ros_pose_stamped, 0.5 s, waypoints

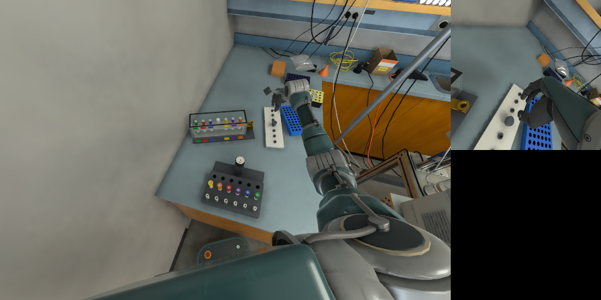R 681 -408 143, 4 -1 -100, 96 -27 4, 23, tips 15 28 124, 24 66 125, 6 66 125, -10 41 66, -22 39 60. Base. Head -13 58. Camera 122 -21 737, 51 -11 -85, -22 -98 0
pose: {position: {x: 0.6807, y: -0.4081, z: 0.1434}, orientation: {x: 0.795, y: 0.606, z: 0.013, w: 0.014}}
gripper: {position: 0.0230}
thumb: {thumb_x: 0.0148, thumb_y: 0.0280, thumb_z: 0.1240}
index: {index_x: 0.0240, index_y: 0.0660, index_z: 0.1252}
middle: {middle_x: 0.0059, middle_y: 0.0660, middle_z: 0.1252}
ring: {ring_x: -0.0102, ring_y: 0.0407, ring_z: 0.0659}
little: {little_x: -0.0217, little_y: 0.0391, little_z: 0.0596}
base: {forward: 0.0000, left: 0.0000, turn_left: 0.000}
head: {pan: -0.221, tilt: 1.012}

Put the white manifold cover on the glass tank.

pose: {position: {x: 0.6626, y: -0.4135, z: 0.0729}, orientation: {x: 0.929, y: 0.370, z: 0.012, w: 0.014}}
gripper: {position: 0.0414}
thumb: {thumb_x: 0.0148, thumb_y: 0.0186, thumb_z: 0.1239}
index: {index_x: 0.0240, index_y: 0.0752, index_z: 0.1252}
middle: {middle_x: 0.0058, middle_y: 0.0752, middle_z: 0.1252}
ring: {ring_x: -0.0102, ring_y: 0.0406, ring_z: 0.0654}
little: {little_x: -0.0212, little_y: 0.0383, little_z: 0.0589}
base: {forward: 0.0000, left: 0.0002, turn_left: 0.000}
head: {pan: -0.222, tilt: 1.012}
